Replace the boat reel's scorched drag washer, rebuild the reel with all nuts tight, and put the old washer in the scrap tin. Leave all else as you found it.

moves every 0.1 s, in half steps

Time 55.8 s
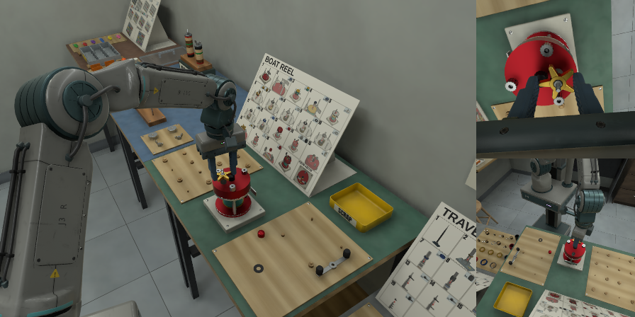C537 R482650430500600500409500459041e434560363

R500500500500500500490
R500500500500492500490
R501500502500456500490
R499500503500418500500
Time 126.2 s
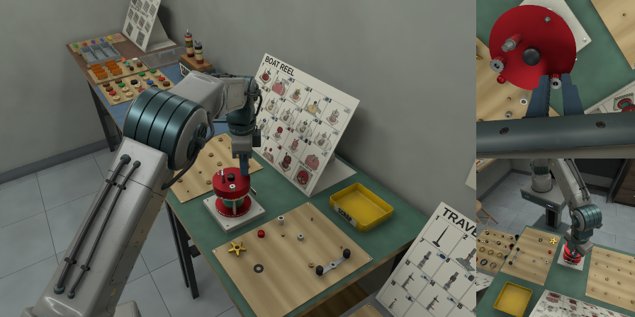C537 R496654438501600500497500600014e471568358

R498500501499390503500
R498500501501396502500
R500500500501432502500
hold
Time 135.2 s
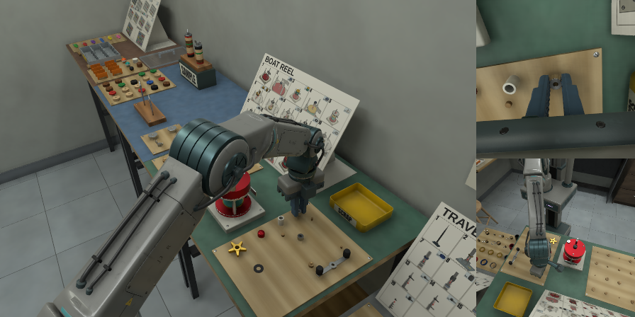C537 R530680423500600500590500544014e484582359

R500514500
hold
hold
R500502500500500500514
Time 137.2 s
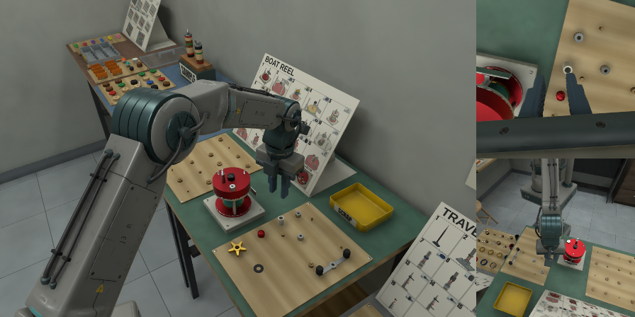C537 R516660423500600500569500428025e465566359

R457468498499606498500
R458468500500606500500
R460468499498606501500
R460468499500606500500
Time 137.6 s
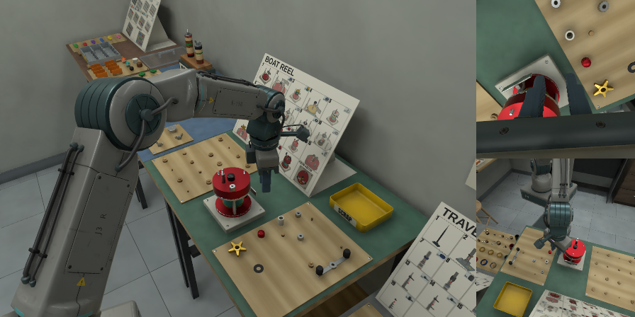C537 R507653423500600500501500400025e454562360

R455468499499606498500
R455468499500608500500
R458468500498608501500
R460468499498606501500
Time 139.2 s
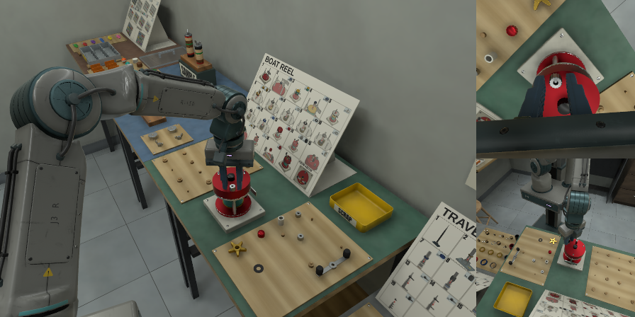C537 R488654423500600500401500511025e431561364

R500504500
hold
hold
R500500500502500499475
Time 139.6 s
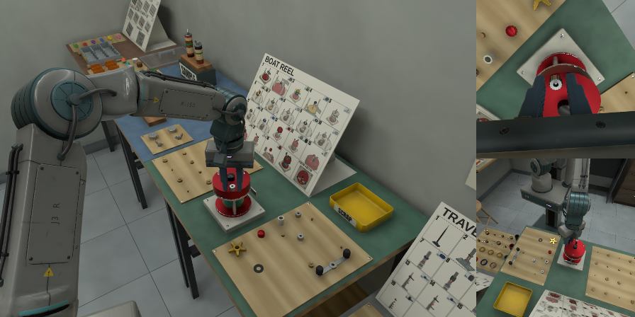C537 R488654423500600500401500511020e431561364

R500500500
R500500500500500500500
hold
R500500500500492500500
R500500500500456500500
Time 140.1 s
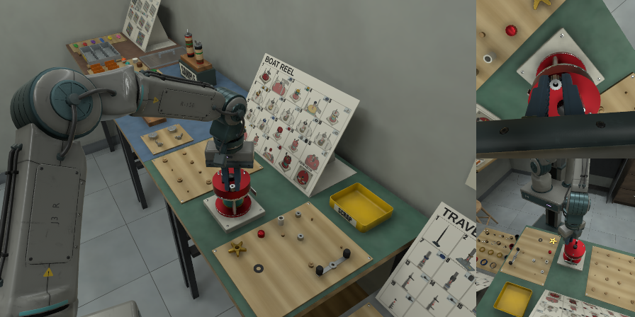C537 R488654423500600500400500509015e431561364

R500500500500416500500
R500500500501394502500
R499500498501390502500
R499500498501390502500
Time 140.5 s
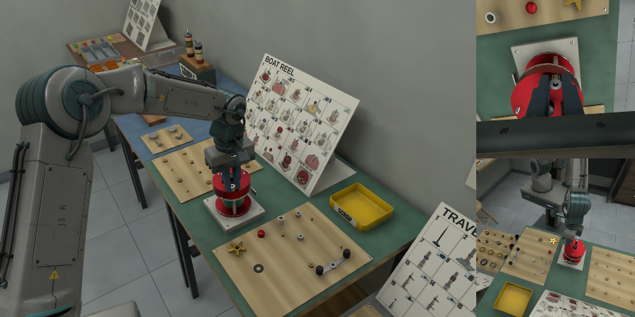C537 R488654423500600500416500446014e437558361

R499500498501388502500
R499500498501388502500
R499500498501390502500
R499500498498390501500e523494489
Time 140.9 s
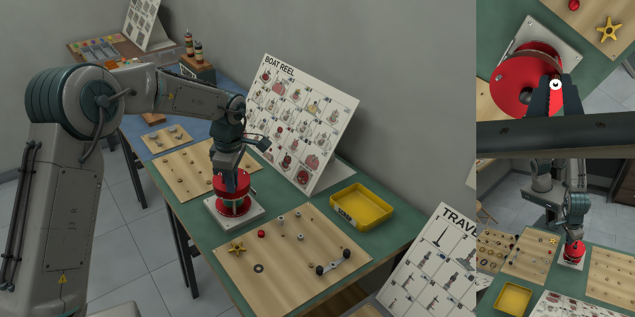C537 R488654423500600500479500402014e443556358

R499500498498390501500
R501500497501388502500
R501500497501388502500
R501500497501390502500
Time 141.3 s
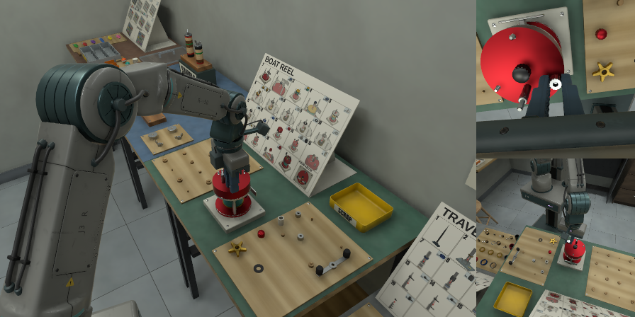C537 R488654423500600500555500416014e448554355

R501500497500390500500
R501500497500390500500
R501500497498390501500e523500492
R501500497498390501500
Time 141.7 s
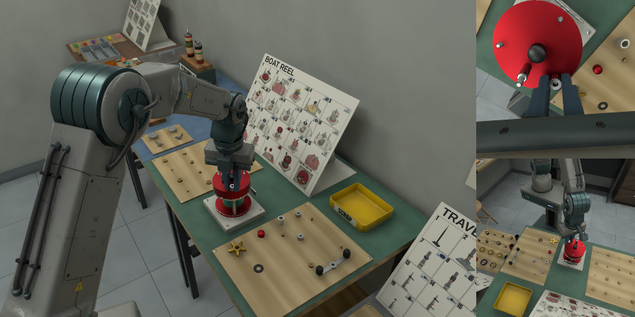C537 R488654423500600500598500479014e454554352

R501500497501388502500
R501500497501388502500
R502500499501390502500
R502500499498390501500
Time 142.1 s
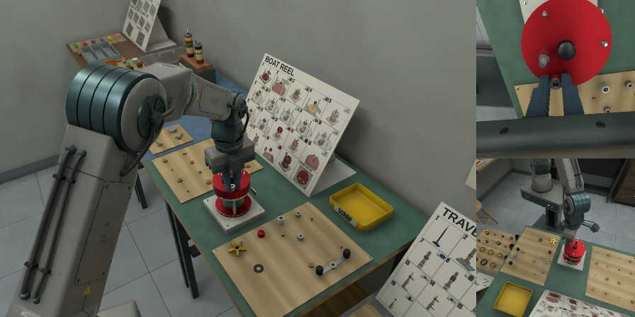C537 R488654423500600500584500555014e460554350

R502500499498390501500
R500500500501390502500
R500500500501390502500e523506489
R500500500501388502500
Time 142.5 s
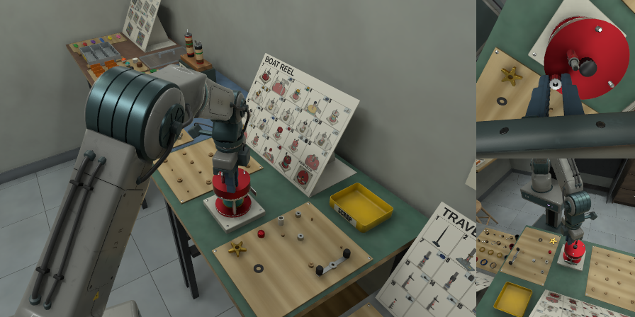C537 R488654423500600500521500598014e465555347

R500500500500388500500
R500500500501390502500
R500500500501396502500
R502500499500432500500
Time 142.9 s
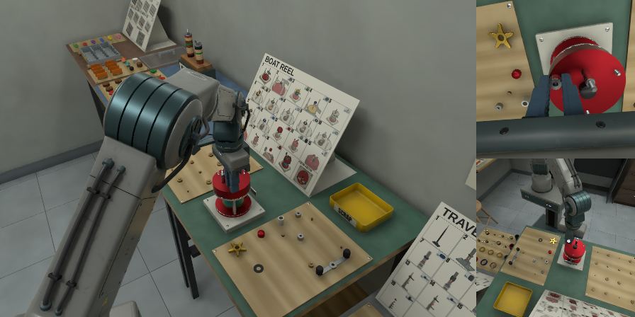C537 R488654423500600500447500585014e471557345

hold
R502500499500496500500
hold
hold
R499500498500544500515
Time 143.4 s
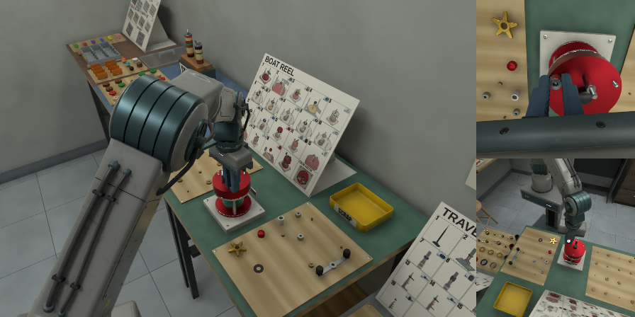C537 R488654423500600500437500577014e472557345

R499498498500588500511
R498498501500610500500
R498498501499612498500
R500500500499612498500
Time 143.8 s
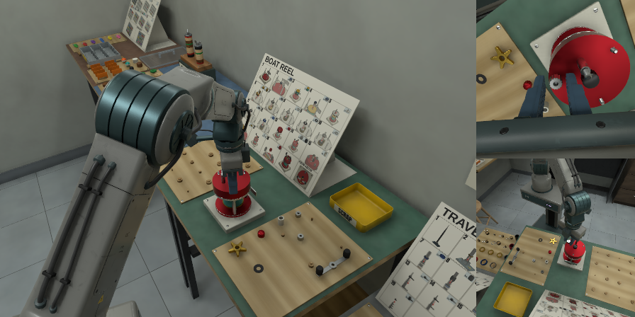C537 R488654423500600500500500600025e467556347

R500500500500610500500
R500500500500610500500e467494515
R500500500500610500500
R498498501499610498500
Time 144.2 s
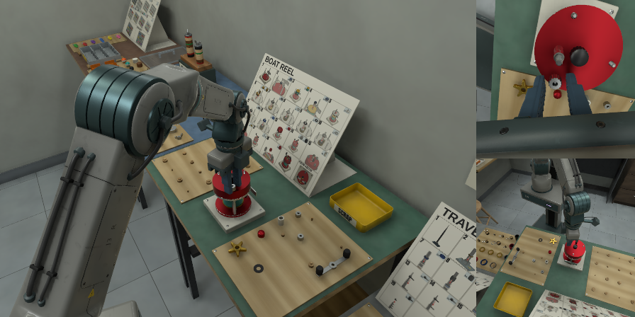C537 R488654423500600500571500571025e461554349

R499500498497610499500
R500500500500612500500
R500500500500612500500
R502498499499610498500
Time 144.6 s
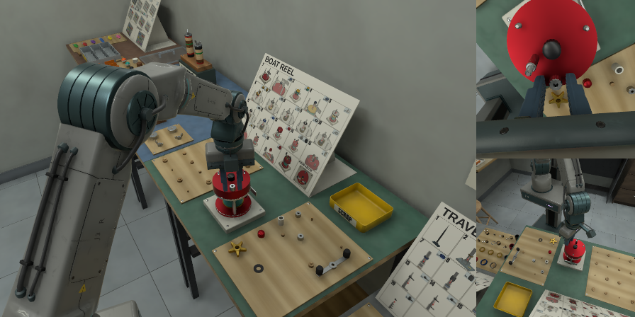C537 R488654423500600500600500499025e455554352

R500500500497610499500
R500500500500610500500
R499500498500610500500
R501500497499610498500e467504514
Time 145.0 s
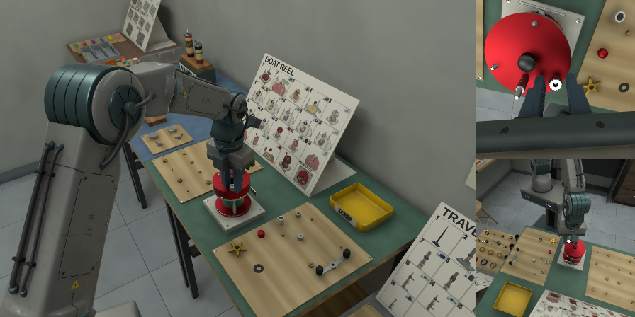C537 R488654423500600500571500429025e450554354

R500500500499612498500
R498500501499612498500
R500498500500610500500
R500500500500610500500
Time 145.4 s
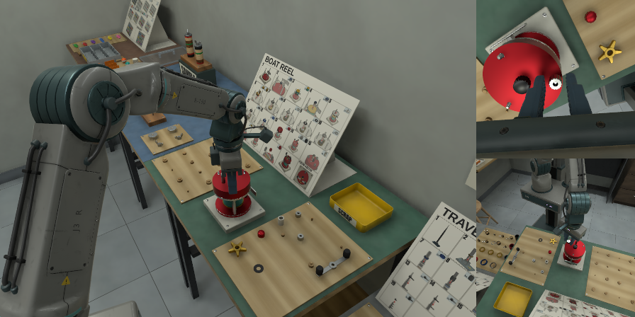C537 R488654423500600500500500400025e444556357

R500500500500610500500
R499500498499610498500
R500500500499604498500
R500500500500568500500
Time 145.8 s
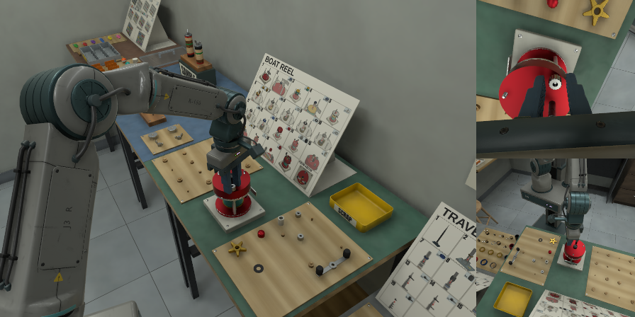C537 R488654423500600500430500428025e439557360

R502500499500528500500
hold
hold
R498500501500498500475
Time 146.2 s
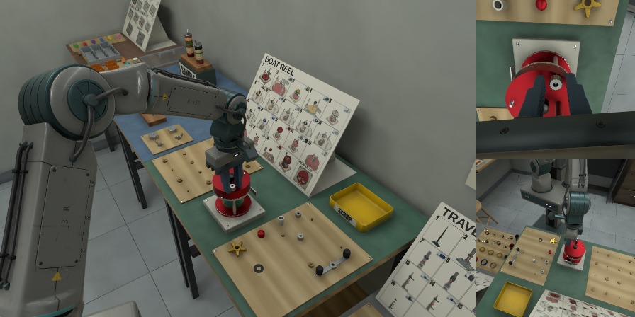C537 R488654423500600500422500438025e438558360

R500500500
hold
hold
R500500500500494500500
R500500500500456500500e505496497
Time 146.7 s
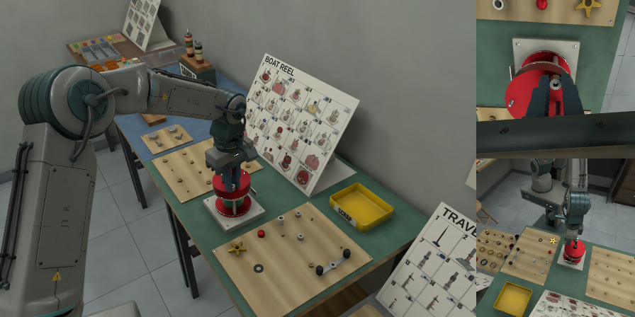C537 R488654423500600500423500436014e438558360

R500500500501416502500
R500500500501394502500
R500500500501390502500
R500500500501390502500
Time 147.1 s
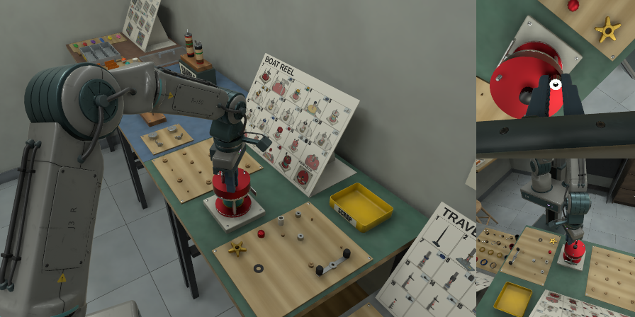C537 R488654423500600500479500402014e442556358

R500500500501390502500
R500500500501388502500
R500500500501388502500
R500500500501390502500e523498487
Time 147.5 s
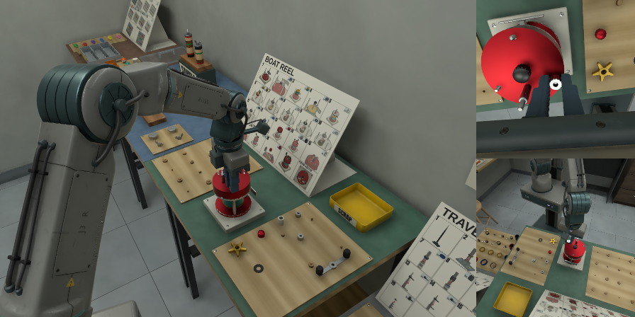C537 R488654423500600500555500416014e449555355

R500500500501390502500
R500500500501390502500
R500500500501388502500
R502500499501388502500
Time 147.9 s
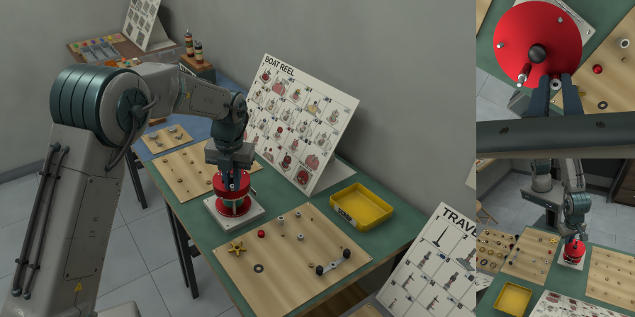C537 R488654423500600500598500479014e454554352

R502500499501390502500
R502500499501390502500
R500500500501390502500
R500500500501390502500
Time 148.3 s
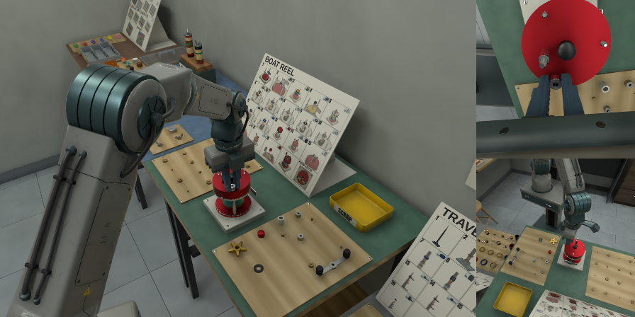C537 R488654423500600500584500554014e460555350

R500498500501388502500e523502489
R500500500501388502500
R500500500501390502500
R502498499501390502500
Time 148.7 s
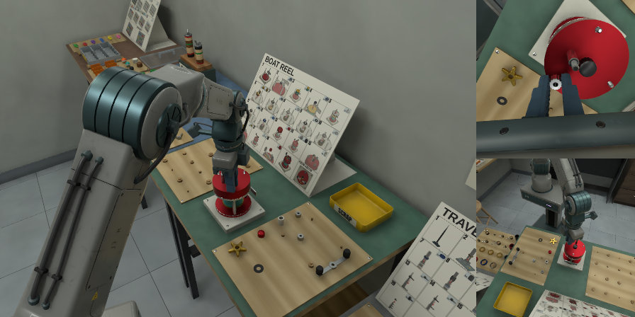C537 R488654423500600500521500598014e465555348

R502498499501390502500
R502498499501390502500
R502498499501396502500
R502498499500432500500
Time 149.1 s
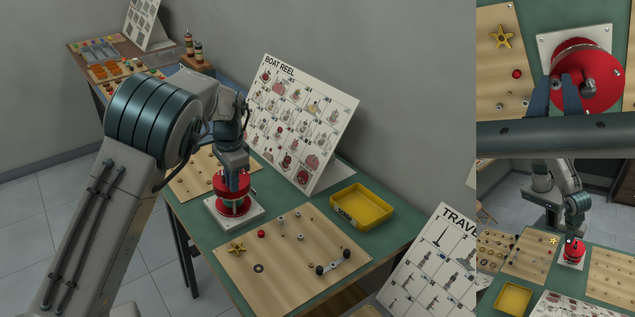C537 R488654423500600500447500585014e471557345

R502498499500472500500
hold
hold
R500500500500546500514
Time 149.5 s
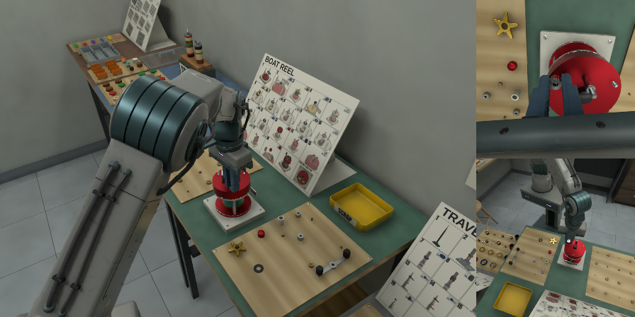C537 R488654423500600500436500577014e472557345

R500500500500590500511
R499500498499610498500
R499500498499610498500
R500500500500612500500e465490514
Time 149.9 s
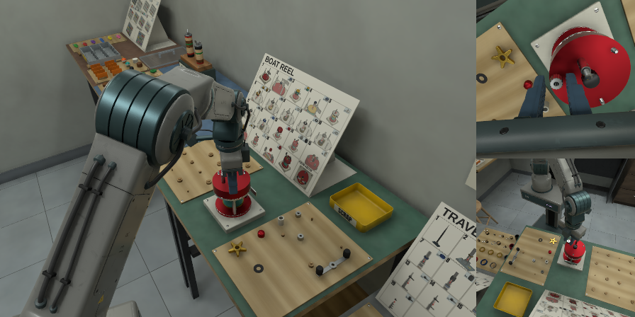C537 R488654422500600500500500600025e467556347

R500500500500612500500
R498500501499610498500
R499500498499610498500
R500498500500610500500
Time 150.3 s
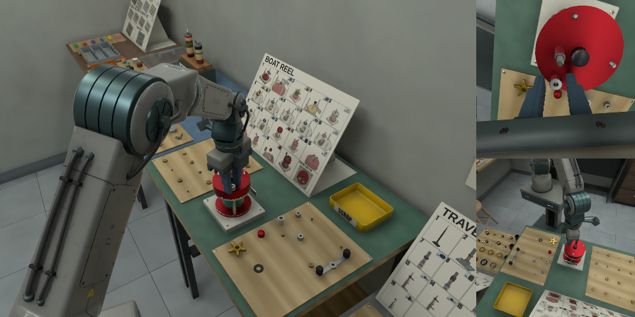C537 R488654423500600500571500571025e461554349

R500498500500612500500
R500500500499612498500
R500500500497610499500
R500500500500610500500
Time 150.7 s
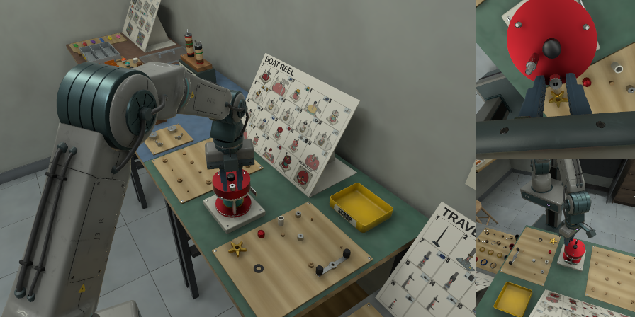C537 R488654423500600500600500500025e455554352

R502500499500610500500
R499500498499610498500
R500500500499610498500
R500500500500612500500e467504515
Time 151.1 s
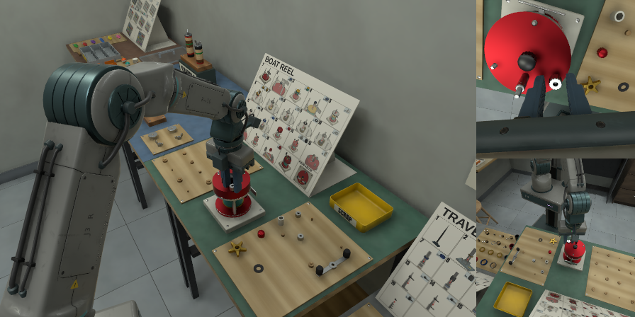C537 R488654423500600500571500429025e450554354

R500500500500612500500
R500500500500610500500
R500500500499610498500
R499500498499610498500
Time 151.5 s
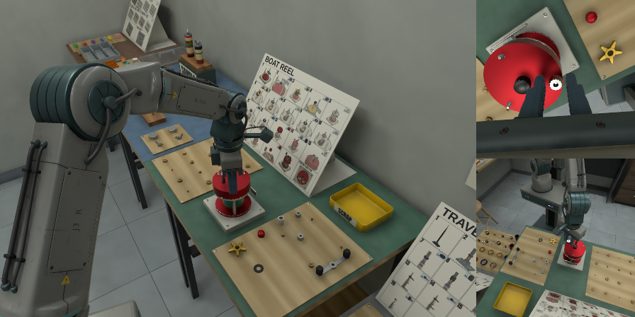C537 R488654423500600500500500400025e444555357

R497500499500610500500
R500500500500612500500
R502500499500612500500
R500500500499610498500
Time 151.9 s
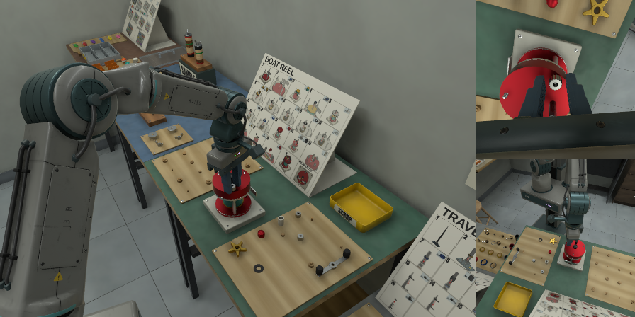C537 R488654423500600500429500430025e438557360

R499500498499610498500e467516518
R500498500500610500500
R500498500500604500500
R500500500500568500500
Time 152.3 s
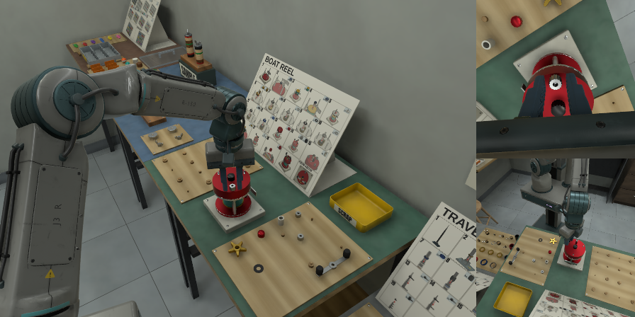C537 R488654423500600500400500499025e432560363

hold
hold
R502500499
R502500499500500500475
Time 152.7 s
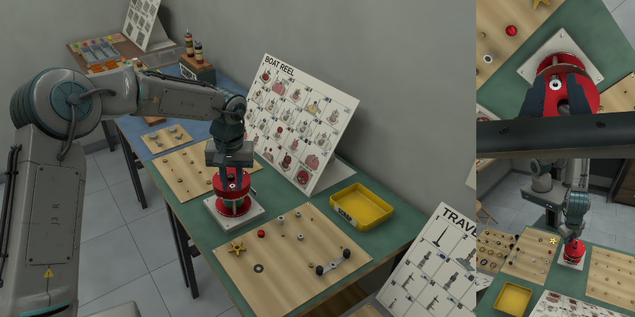C537 R488654423500600500401500511025e432560364

hold
hold
hold
R500498500500492500500
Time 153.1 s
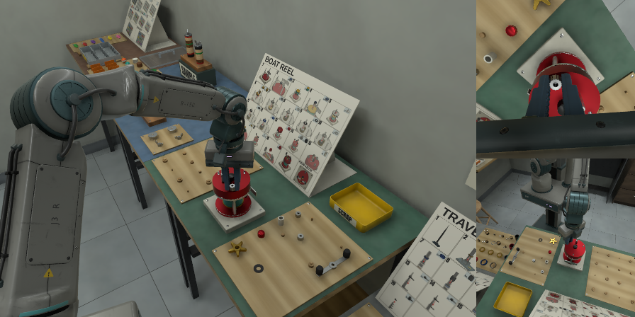C537 R488654423500600500401500510014e432561364

R500500500500456500500
R500500500500416500500
R500500500500394500500
R500500500500390500500
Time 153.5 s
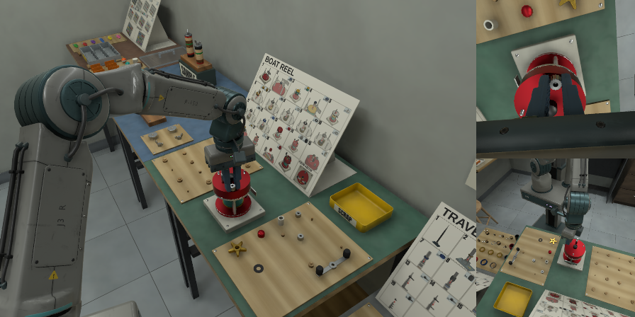C537 R488654423500600500411500454014e435559362

R500500500501390502500
R500500500501388502500e524490486
R500500500501388502500
R499500498501390502500
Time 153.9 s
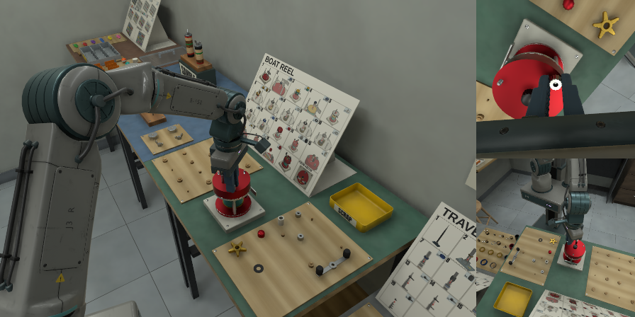C537 R488654423500600500470500405014e441556359

R499500498501390502500
R499500498501390502500
R499500498499388503500
R499500498499388503500
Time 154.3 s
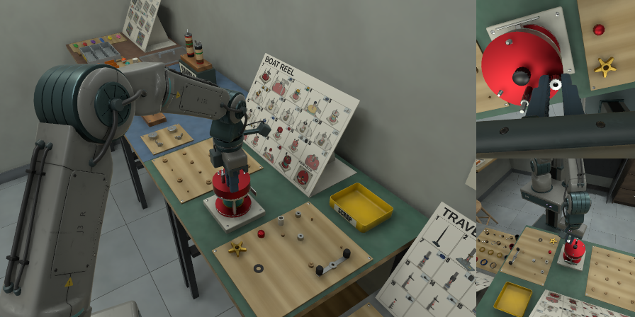C537 R488654423500600500546500411014e447555356

R499500498501390502500
R499500498501390502500
R499500498501390502500
R501500497499390503500e523500492
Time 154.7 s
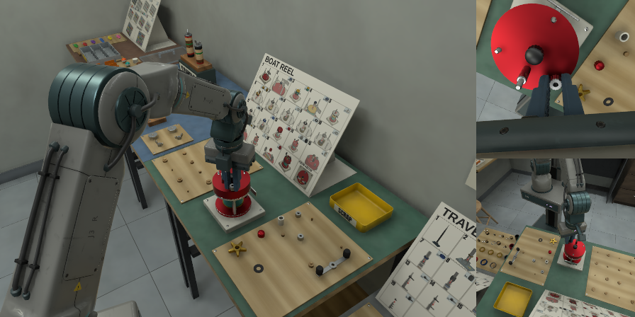C537 R488654423500600500595500470014e453554353

R501500497499390503500
R501500497501388502500
R501500497501388502500
R501500497501390502500
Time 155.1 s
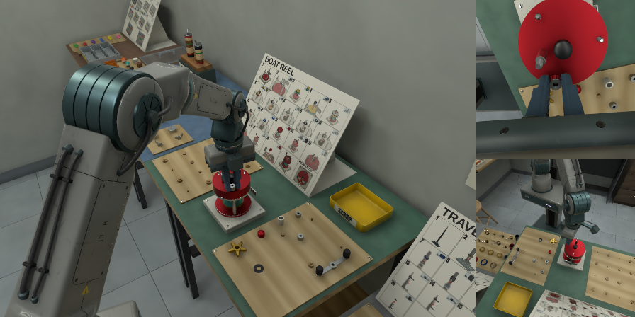C537 R488654423500600500589500546014e458554350

R501500497500390500500
R501500497500390500500
R501500497501390502500
R501500497501390502500
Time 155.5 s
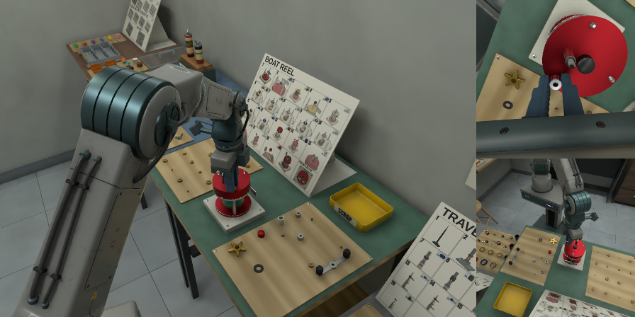C537 R488654423500600500530500595014e464555348

R502500499499388503500
R502500499500388500500
R502500499500390500500e524506491
R502500499500398500500
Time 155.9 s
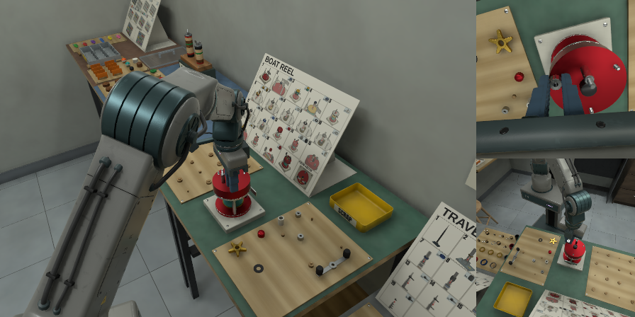C537 R488654423500600500454500589014e470556346

R502500499500432500500
hold
hold
hold
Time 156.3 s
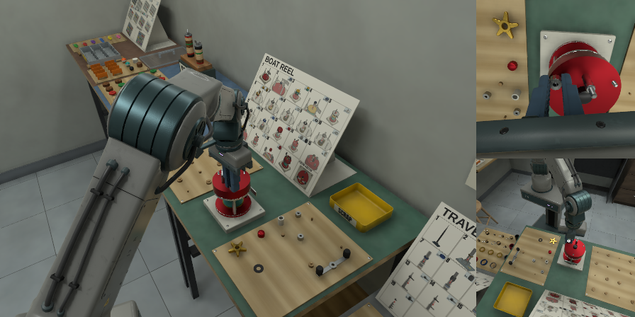C537 R488654423500600500437500578014e472557345

R502500499500544500514
R500500500500588500511
R498500501500610500500
R498498501500612500500
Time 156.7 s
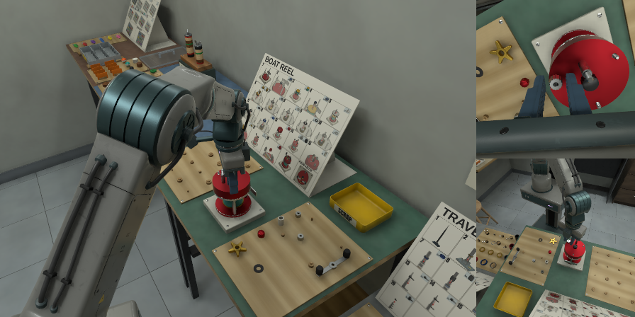C537 R488654423500600500490500600025e468556346

R501498497499612498500
R499500498499610498500
R499500498499610498500
R500500500500610500500
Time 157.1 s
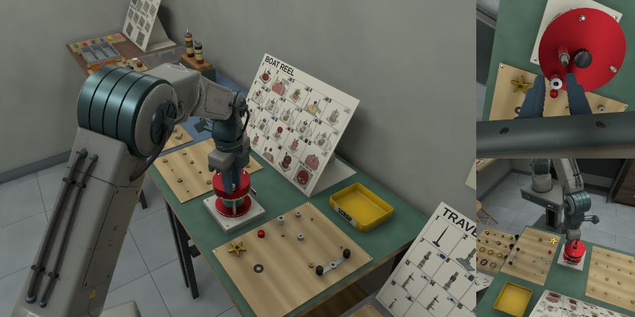C537 R488654422500600500564500577025e462555348

R500500500500612500500e467498515
R500500500500612500500
R498498501499610498500
R500498500499610498500
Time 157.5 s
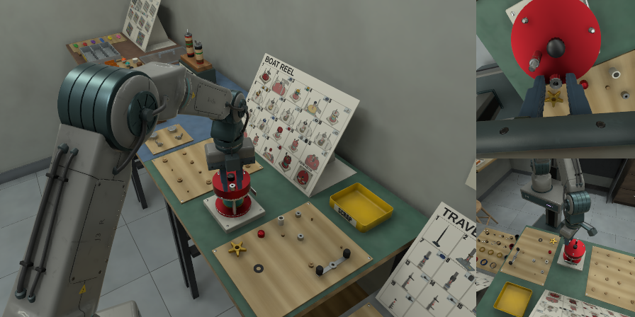C537 R488654422500600500600500510025e456554351

R500500500500610500500
R500502500500610500500
R502500499500610500500
R500500500497612499500
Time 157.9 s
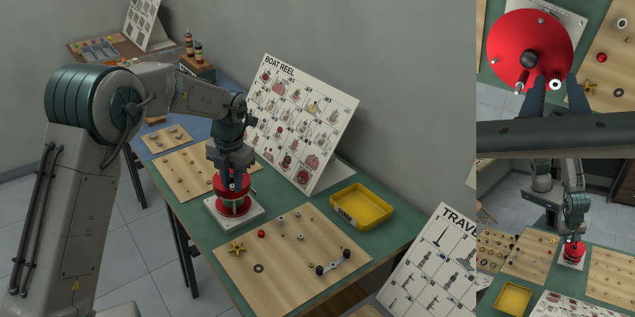C537 R488654423500600500577500437025e451554353

R500500500497612499500
R500500500500610500500
R499498498502610499500e467504514
R499500498499610498500
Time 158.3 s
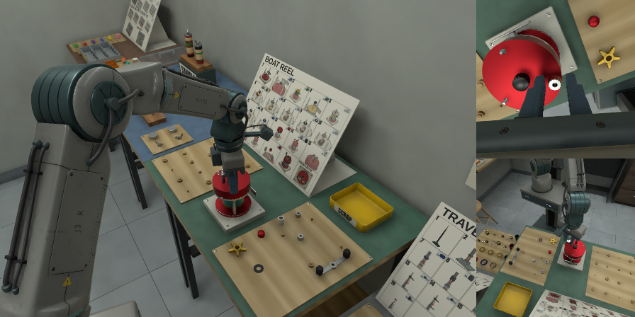C537 R488654422500600500509500400025e445555356

R498500501499610498500
R500500500500610500500
R501500497500612500500
R500500500500604500500
